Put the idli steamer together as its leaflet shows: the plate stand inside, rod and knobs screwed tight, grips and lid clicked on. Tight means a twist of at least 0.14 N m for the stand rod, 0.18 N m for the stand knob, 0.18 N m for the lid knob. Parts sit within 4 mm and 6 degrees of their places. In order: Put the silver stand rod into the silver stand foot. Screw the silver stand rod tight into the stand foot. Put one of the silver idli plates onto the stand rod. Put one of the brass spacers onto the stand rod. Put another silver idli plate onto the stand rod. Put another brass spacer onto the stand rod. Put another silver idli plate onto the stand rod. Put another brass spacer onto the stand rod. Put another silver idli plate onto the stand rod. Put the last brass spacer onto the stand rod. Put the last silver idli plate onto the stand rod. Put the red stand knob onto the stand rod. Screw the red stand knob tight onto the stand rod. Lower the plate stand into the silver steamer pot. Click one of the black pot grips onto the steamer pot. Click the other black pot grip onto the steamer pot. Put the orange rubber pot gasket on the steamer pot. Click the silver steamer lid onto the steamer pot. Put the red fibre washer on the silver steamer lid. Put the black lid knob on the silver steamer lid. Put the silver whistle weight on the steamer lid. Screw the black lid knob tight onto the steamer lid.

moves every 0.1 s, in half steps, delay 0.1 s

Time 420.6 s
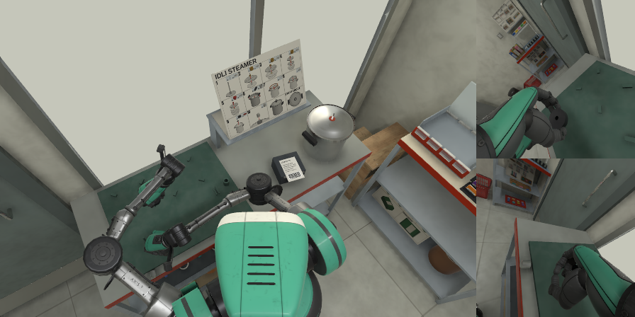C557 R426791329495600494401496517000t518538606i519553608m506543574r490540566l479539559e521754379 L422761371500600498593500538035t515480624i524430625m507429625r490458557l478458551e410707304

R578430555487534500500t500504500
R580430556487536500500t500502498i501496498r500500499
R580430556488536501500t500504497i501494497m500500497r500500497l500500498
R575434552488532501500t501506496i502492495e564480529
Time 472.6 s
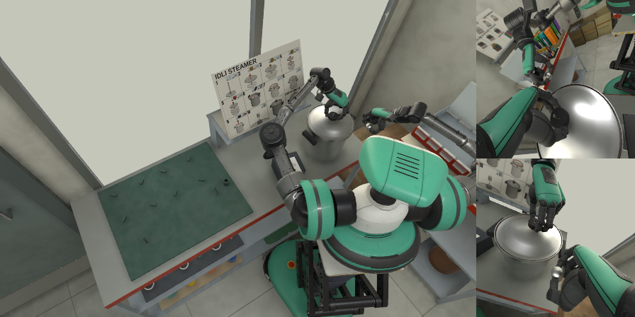C557 R639762453478597490458500591008t518530607i518562608m506545563r490543556l478542551e730738389 L605757468501600499405502532033t520480624i523430625m506433624r490457556l478458551e533728417

L503514499499502502500
hold
hold
L504514502500530500500t495475494e531498510
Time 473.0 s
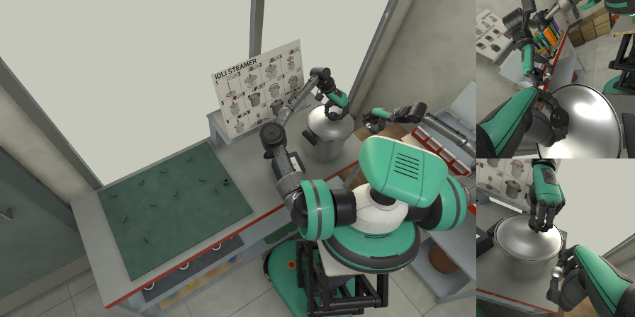C557 R639762453478597490458500591008t518530607i518562608m506545563r490543556l478542551e730738389 L605757468501600499405501532033t518480624i523430625m506433624r490457556l478458551e533728417

L505514502500556500500i499511498e564492518
L505514502499544502500
Lt494476494m500505499
Lt493477494m500503500
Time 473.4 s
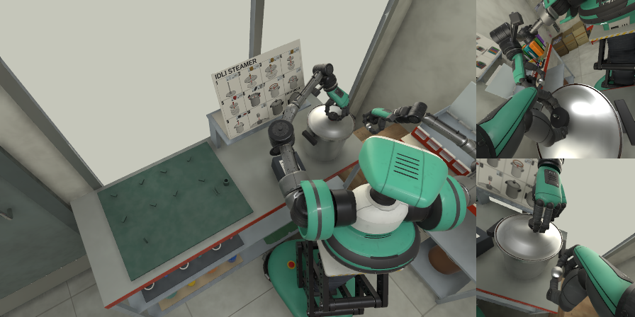C557 R639762453478597490458500591008t518530607i518562608m506545563r490543556l478542551e730738389 L606757468501600499416501554033t519480624i523429625m506433624r490457556l478458551e541726419

Lt492478495i499511498
Lt492479495i500510498m500503500
Lt492481495
L504512502498500499500t492482495i500509498m501502499
L504512502498488499500t492483496m501501500
